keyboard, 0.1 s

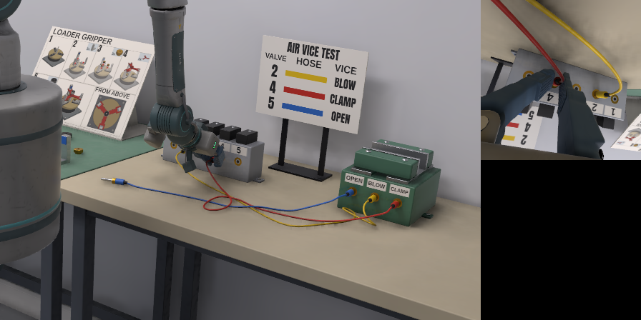R -24 557 1837, 38 57 73, -88 0 47, 12. Camera 607, 3 29 96, 100 -9 0

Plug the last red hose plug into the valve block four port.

> d3 w4 x12
